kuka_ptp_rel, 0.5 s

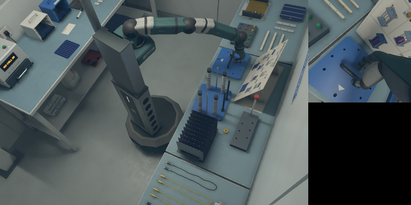R joints 48 89 32 59 30, 512 -455 78, -13 59 -80, 18 -78 -60, 30, tips 15 24 124, 24 69 125, 6 70 125. Torso joints 814. Base. Camera -630 -1005 1564, 30 44 -85, 65 -75 -16

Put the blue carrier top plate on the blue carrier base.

PTP_REL {A1 -0.16, A2 -0.07, A3 1.60, A4 -1.53, A5 0.16}
